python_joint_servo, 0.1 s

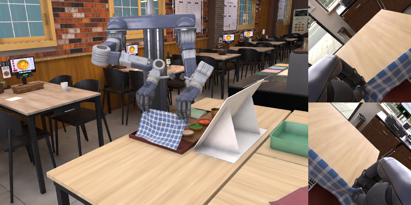R joints -1 78 -105 89 40 -99 120, 474 16 139, 11 -8 -99, 90 -42 13, 0, tips 16 43 122, 23 54 125, 4 51 124, -13 47 122, -27 49 109. L joints 15 33 -7 81 36 -82 -45, 588 190 144, 11 -7 -99, -75 65 -13, 0, tips 15 -46 122, 22 -56 127, 3 -52 125, -13 -47 122, -28 -49 109. Torso joints 637. Base. Camera 1720 194 547, -95 -11 -28, -10 99 -4
right.servo_j([-0.015, 1.370, -1.831, 1.559, 0.695, -1.727, 2.090])
right.gripper.move(0.000)
right.move_thumb(0.016, 0.043, 0.122)
right.move_index(0.023, 0.054, 0.125)
right.move_middle(0.004, 0.051, 0.124)
right.move_ring(-0.013, 0.047, 0.122)
right.move_little(-0.027, 0.049, 0.109)
left.servo_j([0.270, 0.583, -0.114, 1.409, 0.626, -1.429, -0.786])
left.gripper.move(0.000)
left.move_thumb(0.015, -0.046, 0.122)
left.move_index(0.022, -0.056, 0.127)
left.move_middle(0.003, -0.052, 0.125)
left.move_ring(-0.013, -0.047, 0.122)
left.move_little(-0.028, -0.049, 0.109)
torso.move(0.637)
base.move(0.000, 0.000, 0.000)

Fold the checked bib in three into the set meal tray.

right.servo_j([-0.030, 1.375, -1.832, 1.565, 0.718, -1.730, 2.109])
right.move_thumb(0.018, 0.064, 0.112)
right.move_index(0.020, 0.039, 0.119)
right.move_middle(0.004, 0.047, 0.121)
right.move_ring(-0.013, 0.048, 0.122)
left.servo_j([0.283, 0.571, -0.112, 1.427, 0.626, -1.452, -0.789])
left.move_thumb(0.018, -0.067, 0.112)
left.move_index(0.019, -0.036, 0.119)
left.move_middle(0.005, -0.045, 0.121)
torso.move(0.633)
